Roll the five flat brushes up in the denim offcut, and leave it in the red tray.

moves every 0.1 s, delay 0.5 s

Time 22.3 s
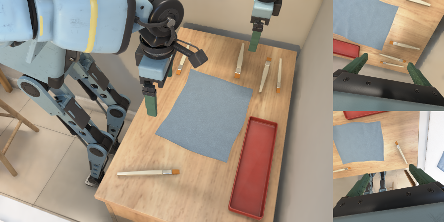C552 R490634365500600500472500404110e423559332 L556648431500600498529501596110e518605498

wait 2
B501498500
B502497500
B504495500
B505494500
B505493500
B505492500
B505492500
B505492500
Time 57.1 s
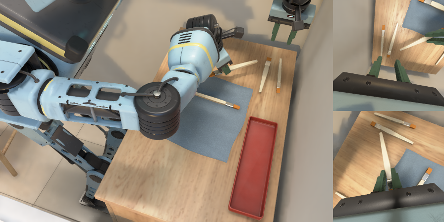C552 R541682432544588516533501406015e489632351 L580656437506599513407501537036e523620482

R489500491500515500500
R490500491500515500500
R490500491500515500500
R490499491500515500500
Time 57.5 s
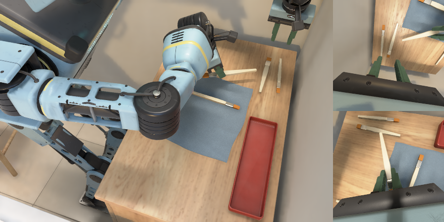C552 R537682428547588505511501401015e489632351 L580656437506599513407501537036e523620482

R490499491500515500500e501497504
R490501491499515500500
R490504491499513500500
R491510493500509500500
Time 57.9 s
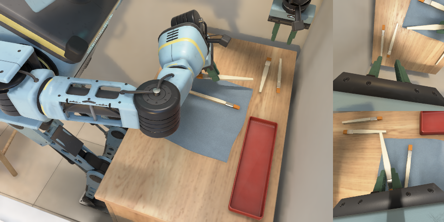C552 R533682424547588495488501401015e489631352 L580656437506599513407501537036e523620482

R492515493500506501500
R495515495
R497512497
R499508499
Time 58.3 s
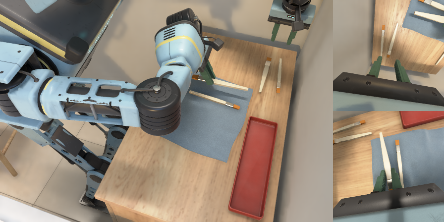C552 R528682420545588484466501406015e489630353 L580656437506599513407501537036e523620482

hold
R500500500
hold
hold
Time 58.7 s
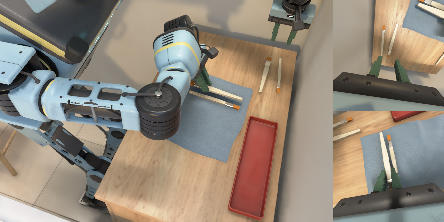C552 R526688417543588481459500409015e489634352 L580656437506599513407501537036e523620482

R501501498501500499500
R503502497
R502503497
R500503499500500500515
R500502500500500500511
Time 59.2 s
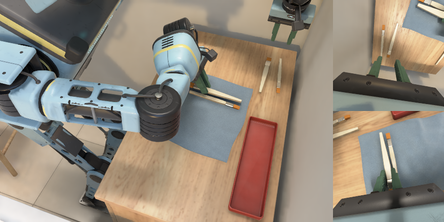C552 R525690417543588481459500409015e489635352 L580656437506599513407501537036e523620482

hold
hold
hold
hold
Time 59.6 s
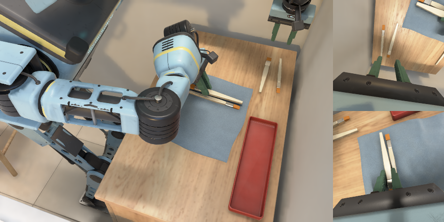C552 R526690416543588482459501409015e489635351 L580656437506599513407501537036e523620482

hold
hold
R499496500
R499490501e500491500
R500485502500498500500
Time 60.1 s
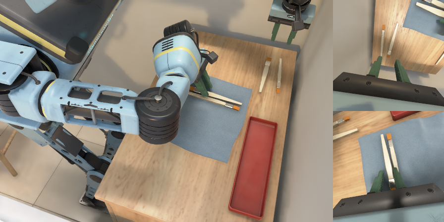C552 R526690416544588482459502409026e489636351 L580656437506599513407501537036e523620482

R499484505500496500505
R497489507500492501500
R497495510499487501500
R497498511499485501500
R496499512500485501500
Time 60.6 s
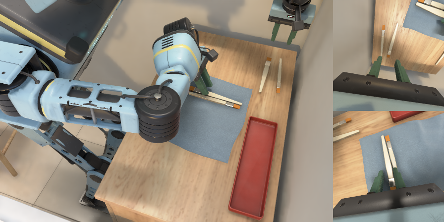C552 R526687416544588482459501409026e489634351 L580656437506599513407501537036e523620482

R495499512500485501500
R495499512500484501500
R496499512500484501500e499496498
R496500511499485501500
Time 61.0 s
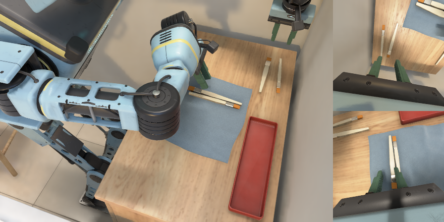C552 R525684420545589488473500404031e488631351 L580656437506599513407501537036e523620482

R495500511499485501500
R495500511500485501504
R496498511500485501500
R496498511500485501500
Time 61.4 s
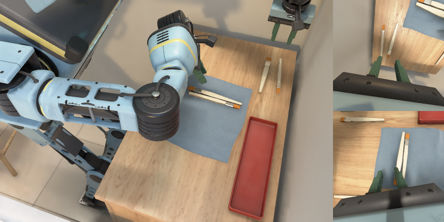C552 R523683425545589498497500400031e488631350 L580656437506599513407501537036e523620482

R496498512500485501500
R496499511499485501500
R495499511499484501500
R495499512500484501500
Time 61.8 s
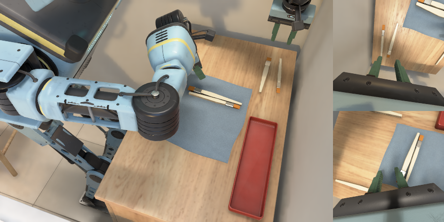C552 R521683430543590508519499402036e488630349 L580656437506599513407501537036e523620482

R495498512500485501500e501497502
R494498512500485501500
R494499512500485501500
R494499512500485501504
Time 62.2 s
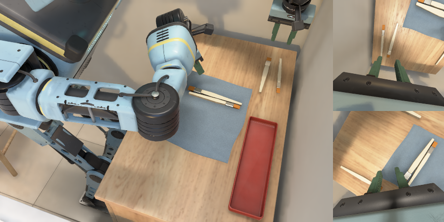C552 R519682435539591516542498409035e488631350 L580656437506599513407501537036e523620482

R494500512499485501500
R494499511499485501500
R495499511500484501500
R495499511500484501500
